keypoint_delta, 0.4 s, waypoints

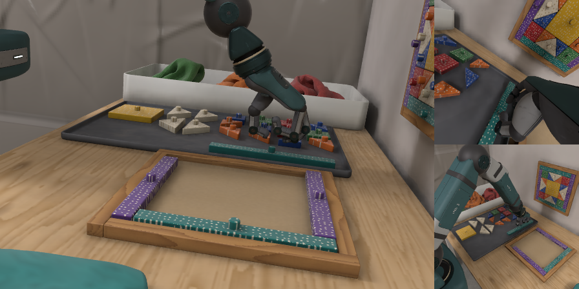R 121 205 748, -5 98 18, 97 8 -21, 12, tips 17 28 107, 17 66 108, 6 43 74. Base. Camera 1033, 3 28 96, 100 -9 0

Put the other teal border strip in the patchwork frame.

R500522500495500500504501498t500500500i500500500m500500499 B500500500
